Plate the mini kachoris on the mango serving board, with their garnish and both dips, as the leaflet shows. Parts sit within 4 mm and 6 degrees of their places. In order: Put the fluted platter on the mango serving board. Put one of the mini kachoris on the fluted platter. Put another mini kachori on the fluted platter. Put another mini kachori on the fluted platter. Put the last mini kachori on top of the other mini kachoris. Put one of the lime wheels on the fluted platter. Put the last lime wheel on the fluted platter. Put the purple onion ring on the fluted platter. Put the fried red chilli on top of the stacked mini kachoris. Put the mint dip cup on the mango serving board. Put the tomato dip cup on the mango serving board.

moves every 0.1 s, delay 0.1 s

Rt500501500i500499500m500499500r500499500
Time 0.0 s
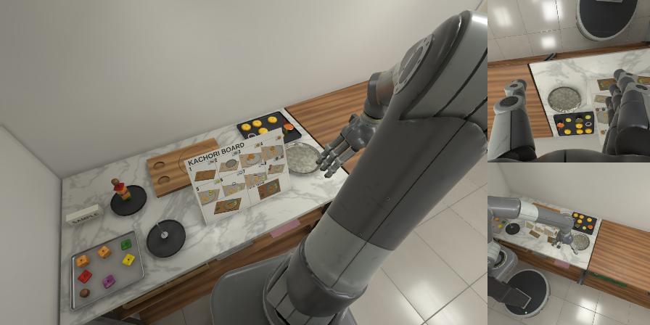C550 R587650379500600500404500472152t500408676i530590678m500590678r470590678e551530302

R500498502500501500500t500509500i500491500m500491500r500491500
R499496505500503500500t500512500i500488500m500488500r500488500
R499500508500510500500t500511499i500489499m500489499r500489499
R499508511500518500500t500508499i500490499m500490499r500490499
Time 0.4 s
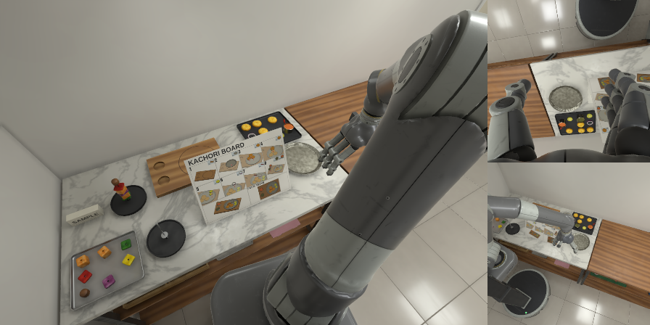C550 R587649381500600500403500476138t500418677i530579679m500579679r470579679e551530303

R499514513500525501500t500507500i500489500m500489500r500489500
R499516514500530501500t500506500i500488500m500488500r500488500
R499517513500533500500t500507500i500488500m500488500r500488500
R499516512500534500500t500507499i500488500m500488500r500488500
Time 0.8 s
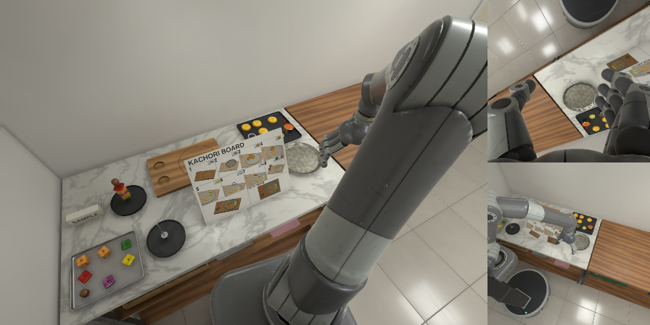C550 R587655386499600500401499517117t500426676i530566678m500566678r470566678e553533309

R498516512501535500500t500508499i500488500m500488500r500488500
R499516512501535500500t500509500i500488500m500488500r500488500
R499515511501535500500t500510500i500488500m500488500r500488500
R499514511501535500500t500511500i500488500m500488500r500488500
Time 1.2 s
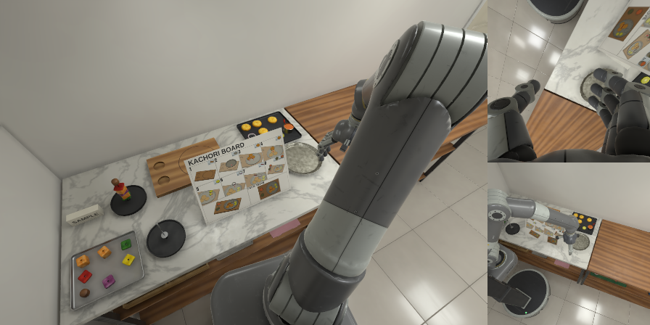C550 R586662392499600501425499566093t500435676i530551678m500551678r470551678e553536317

R498514510501535500500t500511500i500488500m500488500r500488500
R499514510501535500500t500511500i500488500m500488500r500488500
R499514510501535500500t500510500i500488500m500488500r500488500
R499513510501536500500t500512500i500488500m500488500r500488500
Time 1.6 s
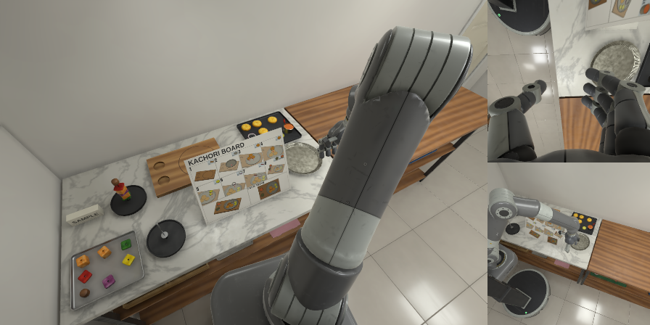C550 R586669396499600502470498595066t500447676i530537678m500537678r470537678e552540324

R499513509501535500500t500512500i500488500m500488500r500488500
R499513509501535500500t500512500i500494500m500494500r500494500
R499513510500535500500t500512500i500495500m500495500r500495500
R499513510500535499500t500512500i500496500m500496500r500496500
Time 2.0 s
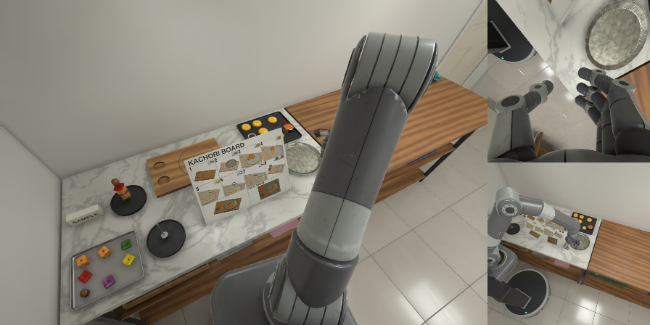C550 R585675401500600503525497597041t500460676i530525678m500525678r470525678e549543330

R499514510501535499500t500513500
R499513510501535499500t500505500i500499500m500499500r500499500
R499513510501535499500t500508498i500495499m500495499r500495499
R498514510501536500500t500504500i500499500m500499500r500499500
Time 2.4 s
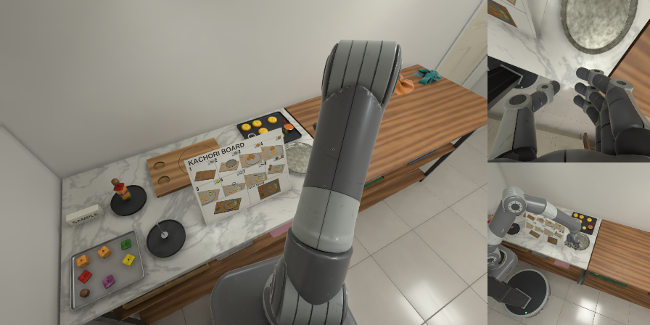C550 R585681405503600502572497570027t500472676i530522678m500522678r470522678e544548338

R499514510501536500500t500509498i500496499m500496499r500496499
R499514510500535499500t500517494i500492497m500492497r500492497
R499514510500535499500t500502500i500499500m500499500r500499500
R498515510501535499500t500496502i500504501m500504501r500504501
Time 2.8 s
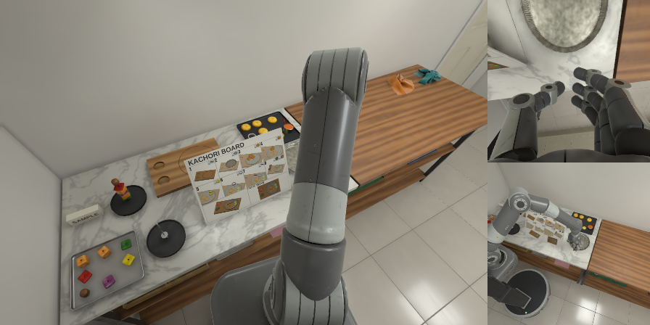C550 R585687410504600500598496521008t500484673i530515676m500515676r470515676e538555346

R499515511501535499500
R499515511500535499500
R499516512500535499500
R499517512500535499500
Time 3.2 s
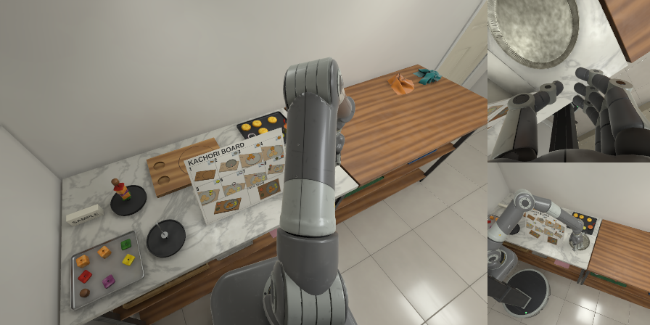C550 R584694415505600498594495467019t500477676i530520678m500520678r470520678e532564354

R499517511500534500500
R499518511500533500500
R500517510500530499500
R499516509500525499500
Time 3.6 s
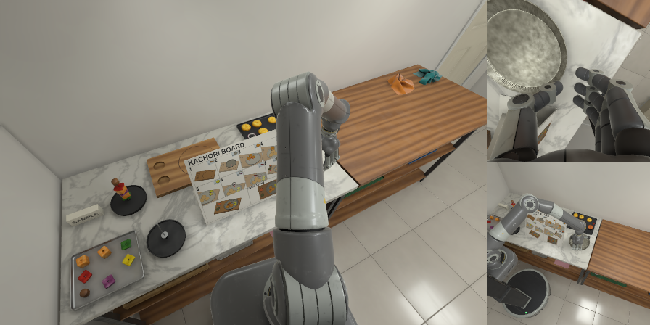C550 R584702420503600495565494424020t500477676i530520678m500520678r470520678e528576361

R499514507501518499500
R500512503501510500500
R500508501500505500500
R501505500
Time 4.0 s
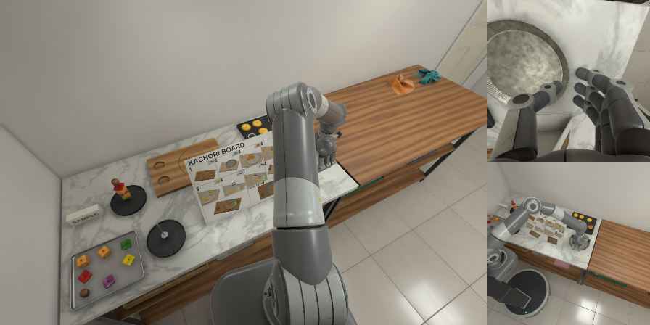C550 R583708422502600494545494411020t500477676i530520678m500520678r470520678e526584365

hold
R500500500
hold
hold
R499506500
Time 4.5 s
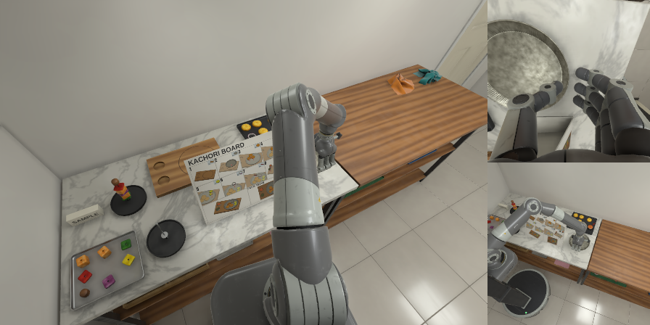C550 R584709422503600494545494411020t500477676i530520678m500520678r470520678e526585365

R499513499
R499519499
R499521498
R503518492
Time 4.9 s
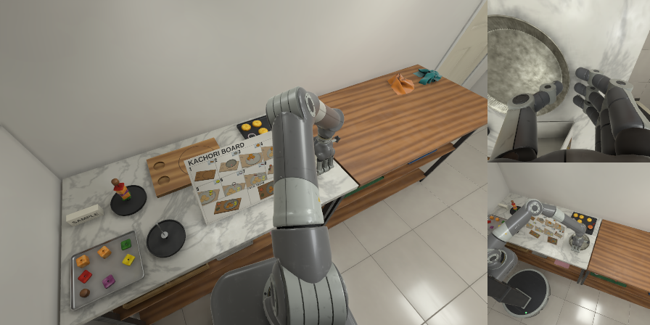C550 R583715422503600494545493411020t500477676i530520678m500520678r470520678e526589366

R507514484501500500500
R512508475
R516502467
R519502461
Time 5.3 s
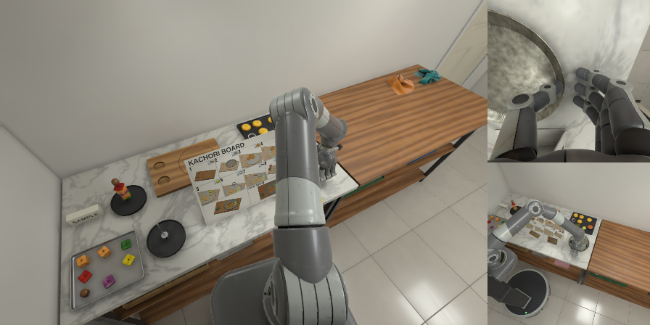C550 R587720414503600495545495411020t500477676i530520678m500520678r470520678e529588366

R521502458
R521502457e519484492
R521502456
R522502456
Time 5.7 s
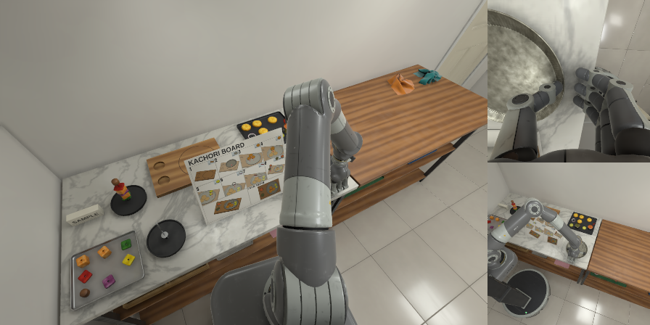C550 R596720396503600496545495411021t500476676i530520678m500520678r470520678e535580363

R521502457
R519502461501500501500
R516503466504500503500
R510504479509500505500
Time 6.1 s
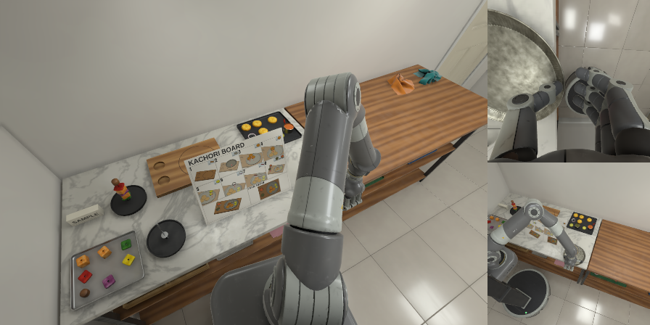C550 R605720379501600498545498411021t500477676i530520678m500520678r470520678e546574358

R503504492513500507500
R501503498514500508500t500501501
R500502500515500508500
R500502500515500507500
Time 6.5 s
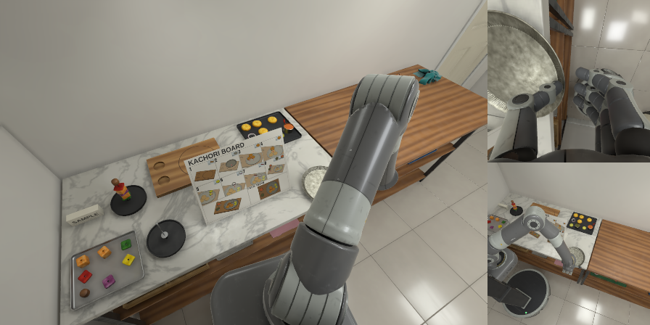C550 R606721376491598517544519412021t500477676i530521678m500521678r470521678e565567346

R500502499514500507500
R500502500512500506500
R501502500511500506500
R500502500511500506500
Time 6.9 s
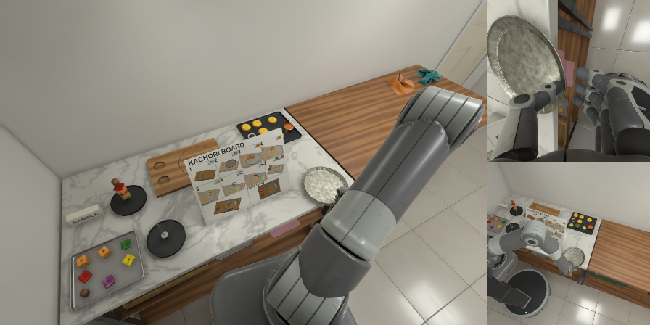C550 R605722377482592535542539418020t500477677i530521678m500521678r470521678e583567333

R501501499510500505500t500500499
R501501499508500504500e521508480
R500501500506500503500
R500501500504500502500t500499500
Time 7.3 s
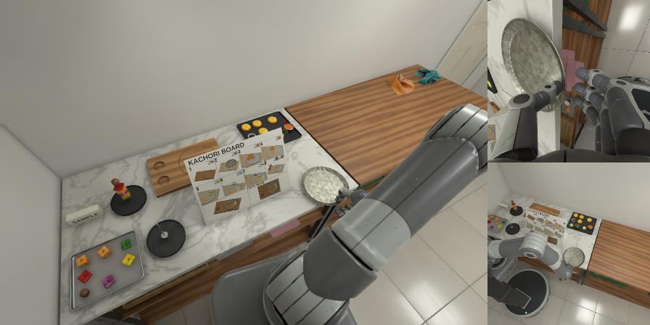C550 R606722377476585547538552424020t500478676i530521678m500521678r470521678e594570324

R500500500503500501500
R500500500502500501500
hold
hold
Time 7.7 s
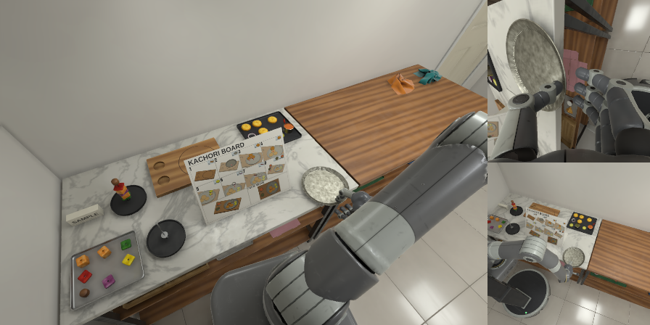C550 R606722377475583550538556426020t500477676i530521678m500521678r470521678e597572321

hold
R498500503t500505500i500496500m500496500r500496500
R498500506
R498500505t500505500i500496500m500496500r500496500
Rt500505500i500496500m500496500r500496500
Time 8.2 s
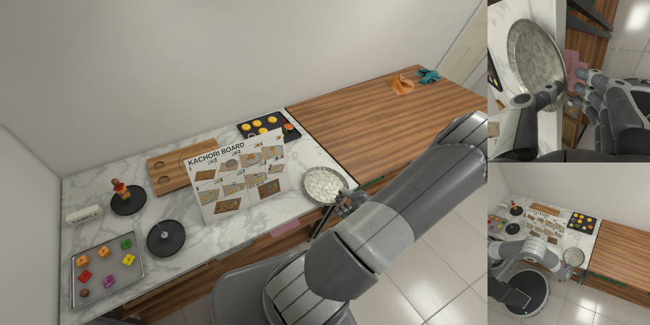C550 R605722378475583550537556426015t500480676i530518678m500518678r470518678e597572321

Rt500505500i500496500m500496500r500496500
Rt500505500i500496500m500496500r500496500
Rt500502500i500496500m500496500r500496500
Rt500499500i500496500m500496500r500496500
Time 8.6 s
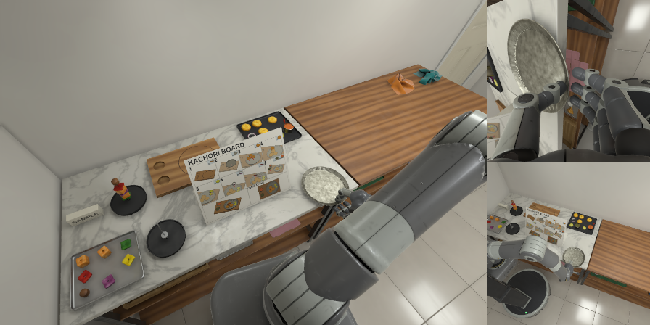C550 R605722378475583550537556426006t500485676i530514678m500514678r470514678e597572321

Ri500495500m500495500r500495500
Ri500495500m500495500r500495500
Rt500508497i500498499m500498499r500498499
Rt500519491i500494496m500493496r500494496
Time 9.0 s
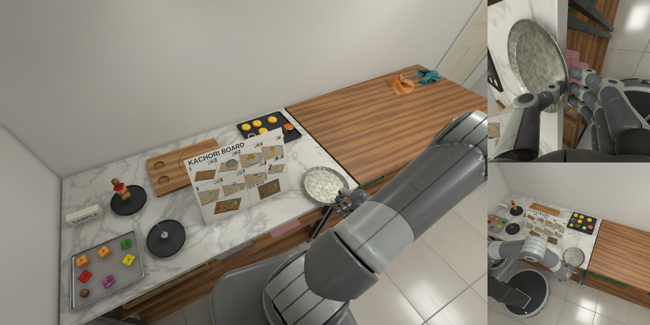C550 R605722378475583550537556426002t500484676i530508678m500509678r470508678e597572321

R500499500t500529485i500489494m500488493r500489494
R500495500t500527485i500488494m500485493r500488494
R500491500i500487494m500484493
R500486500
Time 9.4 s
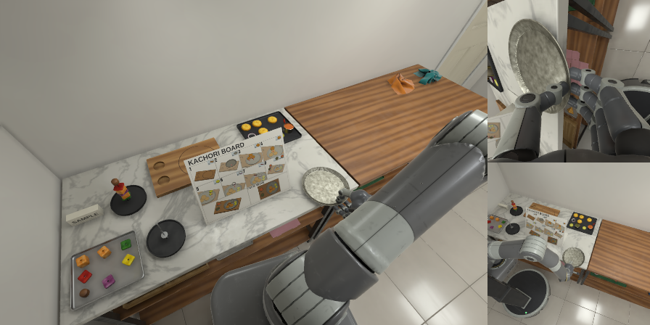C550 R605722378475583550537556426000t500489674i530507676m500509677r470507676e597571321

R500482500
R500478499r500488494
R500474500
R500469501
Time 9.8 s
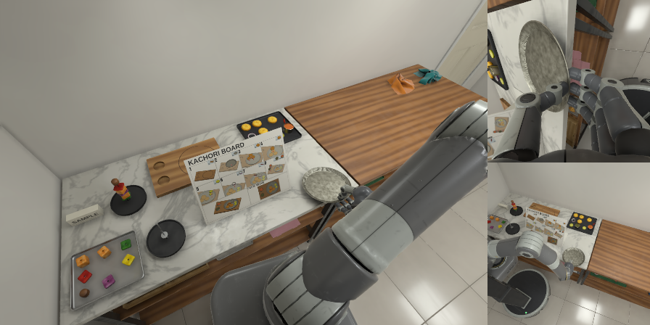C550 R605714378475583550537556426000t500489674i530506676m500509677r470506676e593565320

R499465502
R498462506501500501500
R497460511
R495459520
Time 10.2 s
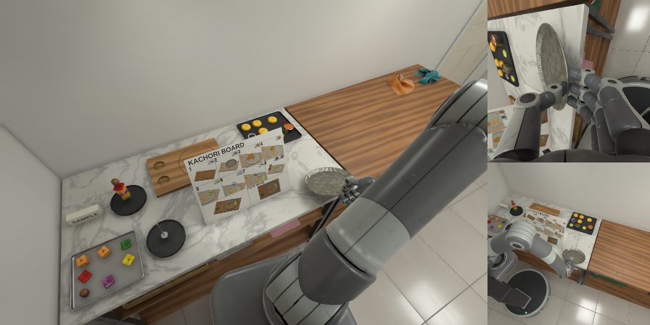C550 R605699379475583550537556426000t500489674i530506676m500509677r470506676e584554318

R493460528
R490466537
R488472542e483494508
R485479545e486498511
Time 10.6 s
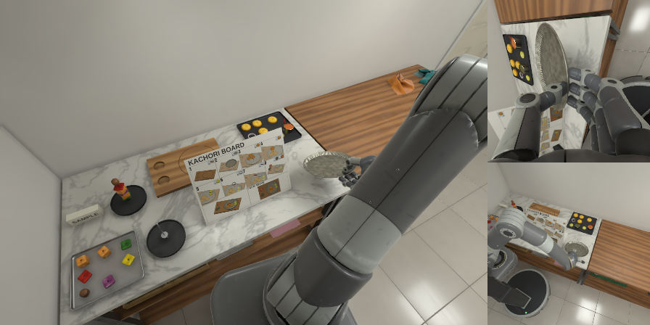C550 R602682391475583550537556426000t500489674i530506676m500509677r470506676e572546319

R483484546501499500500
R480488547501498500500
R479490547
R478492546501498500500
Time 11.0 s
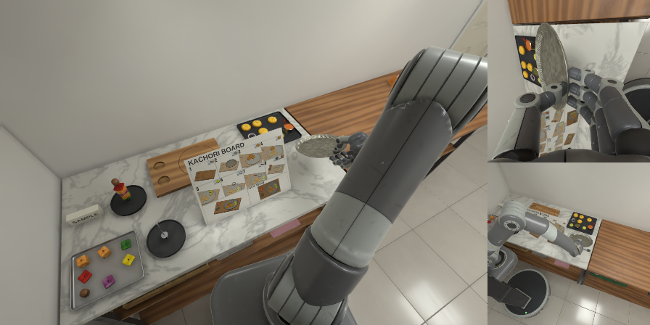C550 R594675412474583550538556427000t500489674i530506676m500509677r470506676e566547326

R476494546501498500500
R475497546501498500500
R475498546501498500500
R475498546501498500500
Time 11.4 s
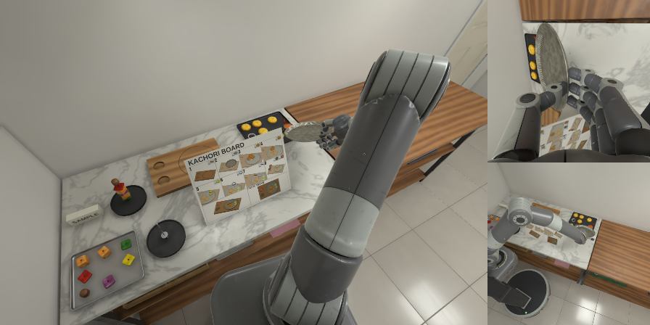C550 R583672433472583548541556428000t500489674i530506676m500509677r470506676e560552336

R475498545501498500500
R475498545501498500500
R475498546502498500500
R473498545502497500500
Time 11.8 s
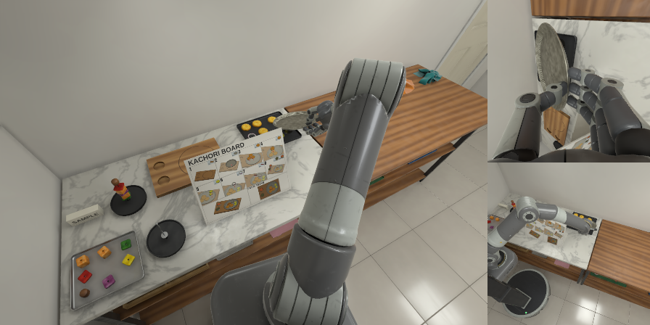C550 R572672453470583547543556429000t500489674i530506676m500509677r470506676e554561347

R471498542501496500500
R466498538501494500500
R462499533502491500500
R457500524502487500500
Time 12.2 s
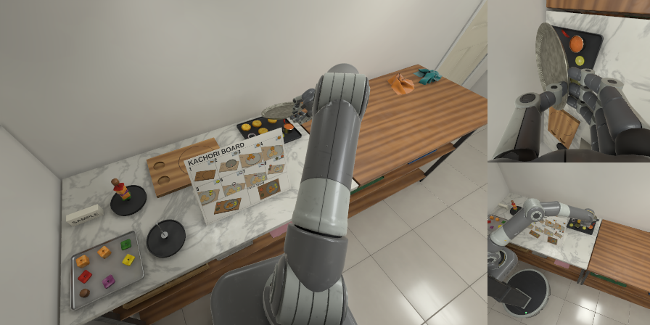C550 R559671472467583545548555432000t500489674i530506676m500509677r470506676e548573357

R453500514501485500500
R451500504501483501500
R451500496502482501500
R453501490501481501500
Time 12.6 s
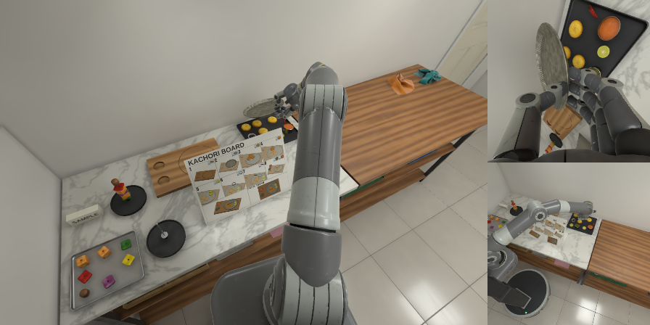C550 R538672478458583536562556445000t500489674i530506676m500509677r470506676e543583362

R454501485500481501500
R454502483500482501500t500525486m500483492
R453501481501482501500
R453502479500483501500
